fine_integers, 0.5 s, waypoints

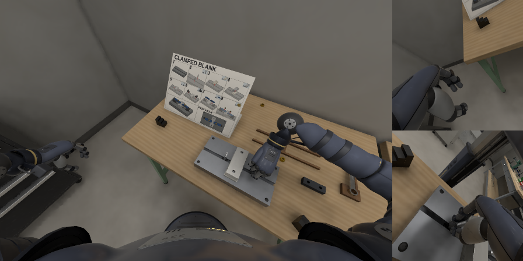R 318 -243 58, 4 13 -99, -86 51 3, 0, tips 15 39 124, 24 50 125, 6 55 125, -10 42 57, -21 42 52. L 350 430 112, 0 0 -100, -99 17 0, 32, tips 15 -24 124, 24 -71 125, 6 -71 125, -10 -40 66, -21 -39 59. Base. Camera 124 -1 602, 59 -1 -80, -1 -100 0
31809,-24295,5766,-15015,26486,1424,0,1467,3858,12428,2409,5018,12520,560,5472,12542,-979,4202,5718,-2116,4153,5197,34984,43000,11151,-20253,23959,11,3205,1496,-2360,12390,2409,-7073,12495,630,-7057,12475,-963,-3976,6574,-2100,-3853,5937,0,0,0

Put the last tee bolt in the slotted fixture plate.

33161,-22162,5822,-15001,26472,1413,50,1457,4475,12239,2274,4802,12366,551,5019,12328,-988,4213,5686,-2080,4157,5198,34980,43010,11144,-20255,23961,5,3205,1521,-2396,12389,2451,-7016,12553,612,-7098,12474,-964,-3973,6550,-2075,-3874,5875,0,-3,2
